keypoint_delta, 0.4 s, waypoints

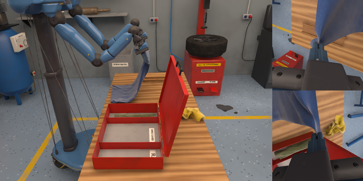R 56 487 1412, 38 93 -1, 93 -38 -2, 2. L 65 486 1748, 38 92 -1, -92 38 3, 2. Base. Camera 834, -2 45 89, 100 4 0

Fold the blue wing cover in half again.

R494437499540485499543472499 L490436501539485499543472499
